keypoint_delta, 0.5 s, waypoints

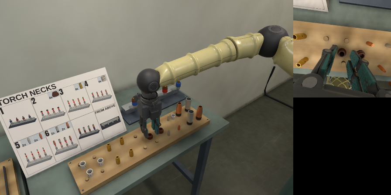R 2 595 609, 0 100 0, 91 0 41, 36. Camera 643, -1 58 81, 100 2 0

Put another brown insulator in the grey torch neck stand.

R499521501501500500501500500
